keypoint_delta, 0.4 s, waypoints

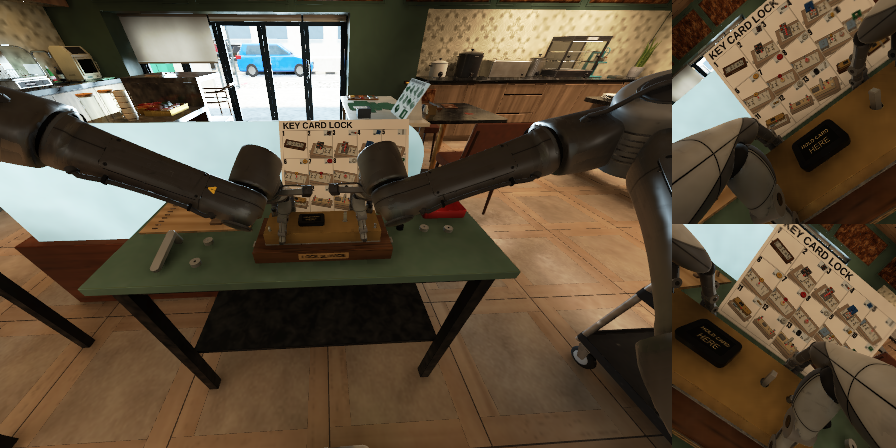R 60 374 487, 0 100 0, -5 0 100, 104, tips 9 -10 133, 26 112 135, 7 113 135, -11 44 71. L -131 376 478, -1 100 0, 5 0 -100, 104, tips 9 10 133, 26 -112 135, 7 -113 135, -11 -43 71. Base. Camera 445, 0 62 79, 100 0 0

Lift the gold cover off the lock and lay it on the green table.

R500500500500500510501499490t501507501i500492501m500495500r500500500 L499500499501500512503499491t501492501i500506500m500506500r500500500 B500500500
